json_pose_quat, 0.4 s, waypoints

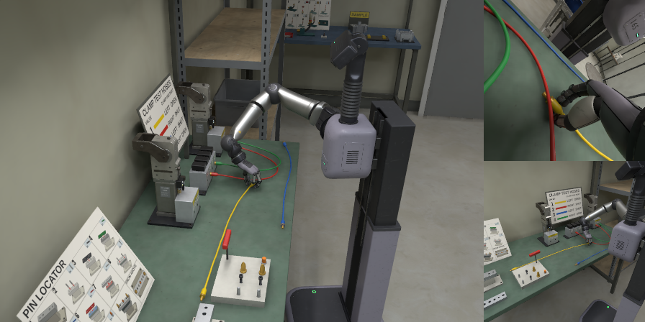R 381 -152 863, -1 1 -100, -88 48 2, 24, tips 12 21 104, 20 57 105, 5 58 105, -8 34 55. Base. Camera 522 1526 1893, -5 -88 -48, -100 5 1
{"arm": {"position": [0.381, -0.152, 0.863], "rotation": [0.002, 0.512, -0.859, -0.009], "gripper": 0.024, "thumb": [0.012, 0.021, 0.104], "index": [0.020, 0.057, 0.105], "middle": [0.005, 0.058, 0.105], "ring": [-0.008, 0.034, 0.055]}, "base": [0.000, 0.000, 0.000]}

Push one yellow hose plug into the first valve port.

{"arm": {"position": [0.379, -0.155, 0.860], "rotation": [0.003, 0.509, -0.861, -0.009], "thumb": [0.013, 0.022, 0.105], "index": [0.020, 0.058, 0.105]}, "base": [0.000, 0.001, 0.000]}
